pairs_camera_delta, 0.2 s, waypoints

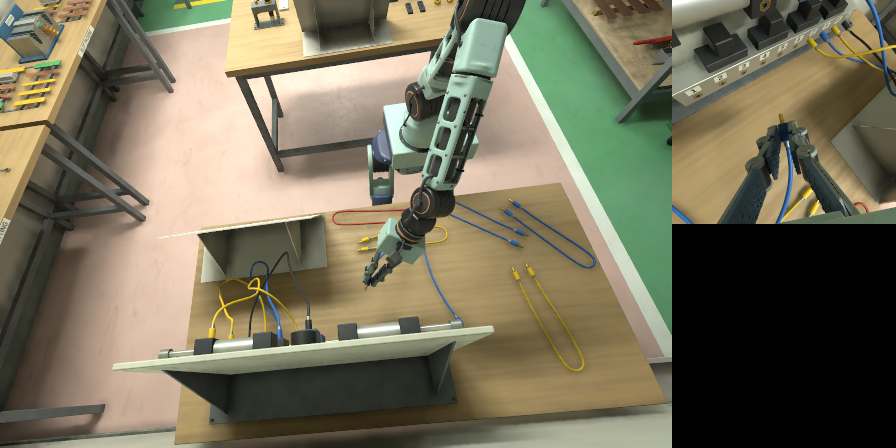R 94 140 835, -37 66 66, -91 -40 -11, 13. Base. Camera 967, -11 -45 -89

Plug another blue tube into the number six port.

position x=-23 y=+42 z=+21 rotation rx=-0.2 ry=-6.2 rz=-7.0 grip=-13 | base forward=+0 left=+0 turn_left=+0.0
